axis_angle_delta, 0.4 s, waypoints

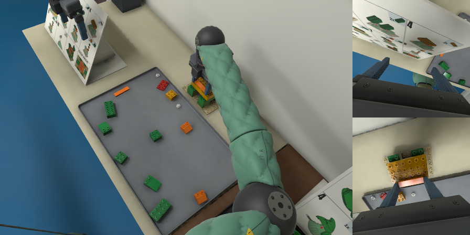R 899 54 866, 0 0 -100, -15 -99 0, 63. L 671 466 996, 0 0 -100, 0 -100 0, 110. Camera 383 -284 1594, 41 35 -84, 71 -70 5

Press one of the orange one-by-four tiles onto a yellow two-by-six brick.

right position: 0.0 0.0 -0.5; gripper: 5.3
left position: 0.0 0.0 0.0; rotation: 0.77 -0.62 -0.13 0.1
